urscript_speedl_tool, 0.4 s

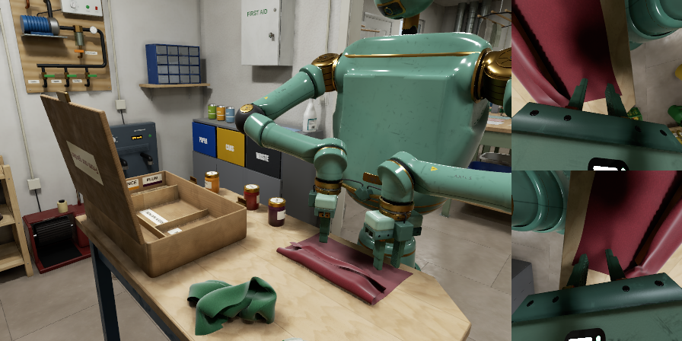R 185 410 767, 0 100 0, -31 0 -95, 32. L 299 411 640, 0 100 0, 97 0 23, 33. Base. Camera 438, 0 30 95, 100 -1 0

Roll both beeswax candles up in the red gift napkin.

speedl(in_tool([0.006, -0.021, 0.003, 0.00, 0.00, -0.68]), a=5) # right
rq_move(185) # right
speedl(in_tool([0.006, 0.021, 0.001, 0.00, 0.01, 0.68]), a=5) # left
rq_move(184) # left
set_base([0.000, 0.000, 0.000])
